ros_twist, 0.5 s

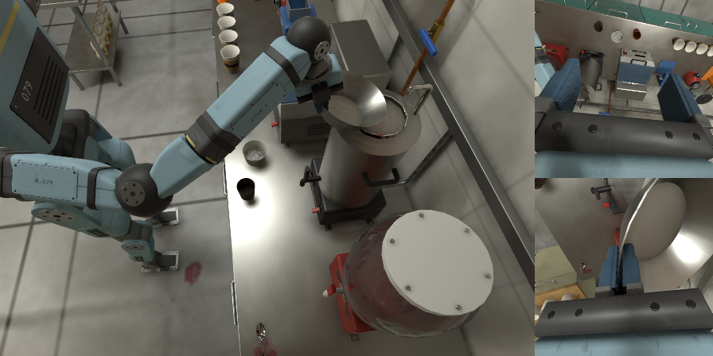R 827 -235 559, 26 3 -97, 96 6 26, 4. L 353 -12 970, 0 0 -100, 0 100 0, 94. Camera 656 -683 1078, 5 47 -88, 99 -13 -2

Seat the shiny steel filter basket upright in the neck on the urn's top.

right_twist: {linear: {x: 0.139, y: -0.002, z: -0.029}, angular: {x: 0.00, y: -0.17, z: 0.00}}
right_gripper: {position: 0.000}
left_twist: {linear: {x: 0.000, y: 0.000, z: 0.000}, angular: {x: 0.00, y: 0.00, z: 0.00}}
left_gripper: {position: 0.094}
